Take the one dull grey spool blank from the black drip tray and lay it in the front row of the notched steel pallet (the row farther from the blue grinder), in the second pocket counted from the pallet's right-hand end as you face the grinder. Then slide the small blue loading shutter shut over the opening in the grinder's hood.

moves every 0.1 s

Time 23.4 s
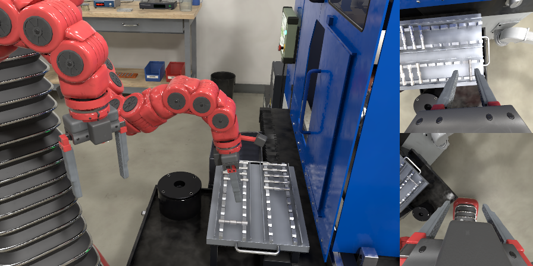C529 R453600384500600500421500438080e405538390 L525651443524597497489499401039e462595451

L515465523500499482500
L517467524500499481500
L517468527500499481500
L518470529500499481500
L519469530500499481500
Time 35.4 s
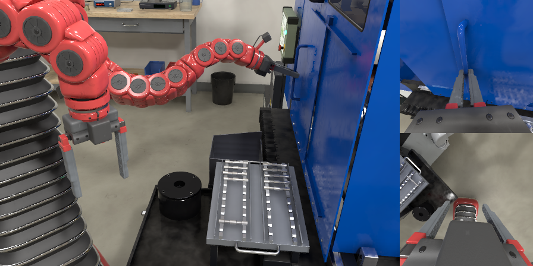C529 R453600385500600500421500438080e405539390 L583606545592537510510500401010e480599514

hold
hold
L498499503
L498499505
hold
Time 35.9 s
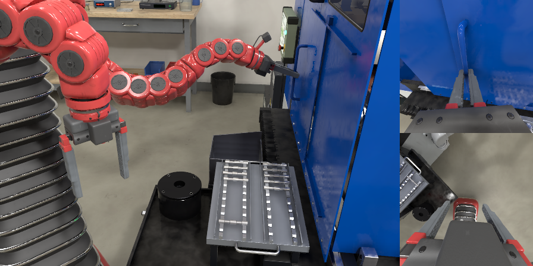C529 R453600384500600500421500438080e405539390 L583606545592537509510500401010e480599514

hold
hold
hold
hold
L499499505500499500530
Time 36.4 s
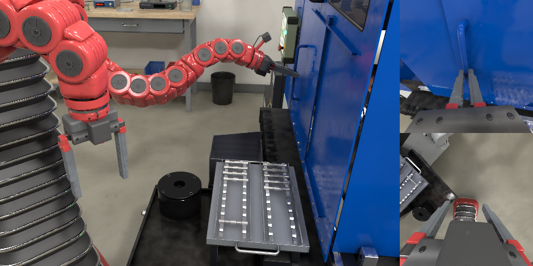C529 R453600384500600500421500438080e405539390 L583606545592537509510500400010e480599515

hold
hold
L499498503
hold
L498498498
